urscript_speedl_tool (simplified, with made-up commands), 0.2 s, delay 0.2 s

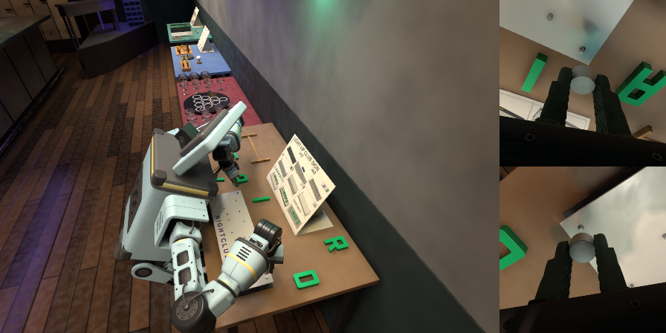R 43 906 544, 0 100 0, -100 0 8, 24. L -90 900 1007, 22 97 14, -50 -1 87, 23. Base. Camera 1018, -1 62 78, 100 2 0

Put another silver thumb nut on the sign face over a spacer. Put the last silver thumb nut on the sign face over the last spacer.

right: speedl(in_tool([0.002, -0.001, 0.004, 0.00, 0.00, 0.00]), a=5)
right: rq_move(254)
left: speedl(in_tool([0.004, 0.000, 0.011, 0.00, 0.00, 0.00]), a=5)
left: rq_move(254)
set_base([0.000, 0.000, 0.00])
